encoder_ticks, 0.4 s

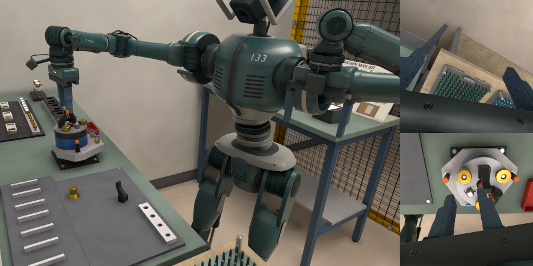R joints 93 74 -84 95 -88 100 25, 437 -435 203, 0 1 -100, -8 -100 0, 30. L joints 132 80 -95 136 -57 109 -118, 253 291 302, 0 0 -100, 0 100 0, 110. Torso joints 465. Base. Camera 934 519 536, -72 -58 -38, -64 76 6
3111,2892,1098,3124,1047,3181,2333,30,3553,2955,972,3599,1401,3289,707,110,465,0,0,2048

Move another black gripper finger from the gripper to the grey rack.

3061,2923,1085,3094,1026,3123,2405,30,3553,2955,972,3598,1401,3289,706,110,465,0,0,2048
